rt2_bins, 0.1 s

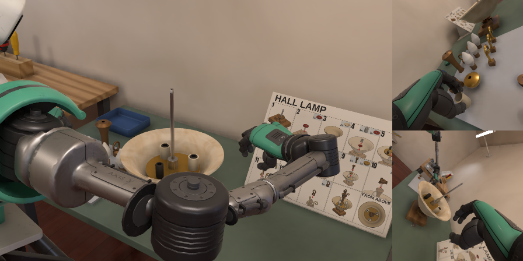R 490 -340 993, 34 47 -81, 0 87 50, 28, tips 15 25 124, 24 68 125, 6 69 125, -10 40 66, -21 39 60. L 420 420 769, 19 -17 -97, -71 65 -25, 26, tips 15 -23 125, 24 -63 126, 7 -66 126, -10 -40 66, -22 -39 59. Base. Camera -200 -813 1504, 64 61 -47, 69 -72 1

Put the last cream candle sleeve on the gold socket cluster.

0 128 128 128 128 128 128 179 128 128 128 128 128 128 128 128 128 128 128 128 128 128 128 128 128 128 128 128 128 229 128 124 127 128 129 128 128 129 128 128 128 127 128 129 127 128 128 128
